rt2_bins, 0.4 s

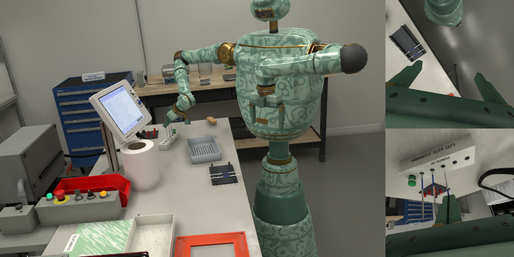R 261 -531 123, 17 -69 -70, 97 25 -1, 2. L 321 134 273, 0 0 -100, 0 100 0, 110. Base. Camera 1387 790 769, -66 -66 -37, -67 73 -11

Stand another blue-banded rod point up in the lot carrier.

0 127 127 126 128 128 128 255 128 128 128 128 128 128 0 128 128 128
